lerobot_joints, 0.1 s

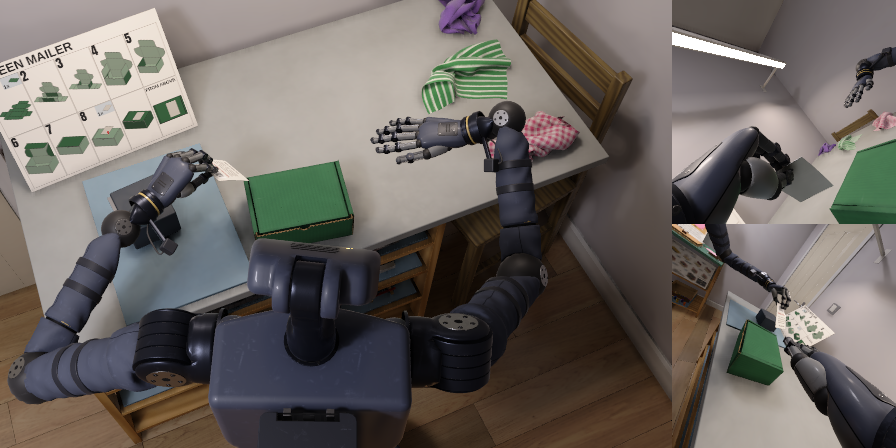R joints 48 31 -17 76 92 -95 -60, 578 -201 970, 3 33 -94, 9 94 33, 29, tips 56 104 74, 27 141 100, 5 153 102, -18 145 97, -40 123 85. L joints -2 57 -4 118 116 -17 -56, 526 232 1002, 62 -52 -59, -46 37 -81, 0, tips 16 -43 123, 21 -53 126, 4 -55 125, -12 -52 121, -28 -51 109. Torso joints 669. Base. Camera -381 -42 2307, 52 1 -86, 2 -100 0
{"right_j1.pos": 47.9, "right_j2.pos": 30.9, "right_j3.pos": -16.6, "right_j4.pos": 76.4, "right_j5.pos": 91.8, "right_j6.pos": -95.0, "right_j7.pos": -60.4, "right_grip.pos": 30, "right_thumb_x.pos": 55.7, "right_thumb_y.pos": 103.6, "right_thumb_z.pos": 73.9, "right_index_x.pos": 26.7, "right_index_y.pos": 141.1, "right_index_z.pos": 100.0, "right_middle_x.pos": 4.6, "right_middle_y.pos": 153.3, "right_middle_z.pos": 102.3, "right_ring_x.pos": -17.7, "right_ring_y.pos": 144.8, "right_ring_z.pos": 97.4, "right_little_x.pos": -40.1, "right_little_y.pos": 122.7, "right_little_z.pos": 85.0, "left_j1.pos": -2.2, "left_j2.pos": 56.9, "left_j3.pos": -3.5, "left_j4.pos": 118.0, "left_j5.pos": 115.6, "left_j6.pos": -16.9, "left_j7.pos": -56.0, "left_grip.pos": 0, "left_thumb_x.pos": 15.6, "left_thumb_y.pos": -42.7, "left_thumb_z.pos": 123.2, "left_index_x.pos": 21.2, "left_index_y.pos": -53.0, "left_index_z.pos": 125.6, "left_middle_x.pos": 4.3, "left_middle_y.pos": -55.0, "left_middle_z.pos": 124.5, "left_ring_x.pos": -11.9, "left_ring_y.pos": -52.4, "left_ring_z.pos": 120.8, "left_little_x.pos": -27.6, "left_little_y.pos": -50.9, "left_little_z.pos": 109.4, "t1.pos": 669.3, "forward.pos": 0.0, "left.pos": 0.0, "turn_left.pos": 0.0}

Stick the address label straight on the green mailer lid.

{"right_j1.pos": 47.9, "right_j2.pos": 30.9, "right_j3.pos": -16.6, "right_j4.pos": 76.3, "right_j5.pos": 91.9, "right_j6.pos": -95.1, "right_j7.pos": -60.4, "right_grip.pos": 30, "right_thumb_x.pos": 56.4, "right_thumb_y.pos": 103.5, "right_thumb_z.pos": 74.0, "right_index_x.pos": 26.4, "right_index_y.pos": 143.5, "right_index_z.pos": 96.6, "right_middle_x.pos": 4.3, "right_middle_y.pos": 153.1, "right_middle_z.pos": 102.3, "right_ring_x.pos": -17.4, "right_ring_y.pos": 144.2, "right_ring_z.pos": 98.1, "right_little_x.pos": -40.2, "right_little_y.pos": 122.5, "right_little_z.pos": 85.0, "left_j1.pos": 1.1, "left_j2.pos": 61.7, "left_j3.pos": -11.5, "left_j4.pos": 120.3, "left_j5.pos": 109.7, "left_j6.pos": -7.7, "left_j7.pos": -48.4, "left_grip.pos": 0, "left_thumb_x.pos": 17.4, "left_thumb_y.pos": -51.3, "left_thumb_z.pos": 120.0, "left_index_x.pos": 20.4, "left_index_y.pos": -44.8, "left_index_z.pos": 122.4, "left_middle_x.pos": 4.5, "left_middle_y.pos": -52.1, "left_middle_z.pos": 123.2, "left_ring_x.pos": -11.9, "left_ring_y.pos": -52.2, "left_ring_z.pos": 120.7, "left_little_x.pos": -27.5, "left_little_y.pos": -50.9, "left_little_z.pos": 109.4, "t1.pos": 668.7, "forward.pos": 0.0, "left.pos": 0.0, "turn_left.pos": 0.0}
